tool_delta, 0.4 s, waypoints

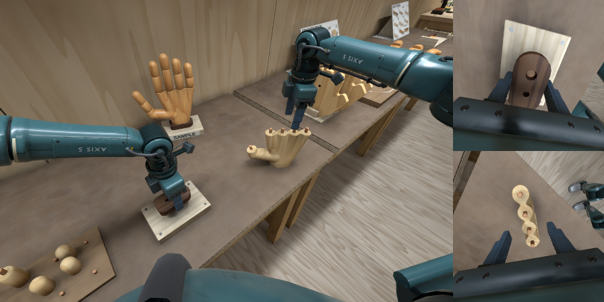R 201 348 514, 0 100 0, 3 0 -100, 65. L -149 482 316, 0 100 1, 63 1 -77, 55. Base. Camera 556, 0 69 73, 100 0 0

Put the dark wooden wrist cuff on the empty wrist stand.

R500500500 L501501528500500500490 B500500500
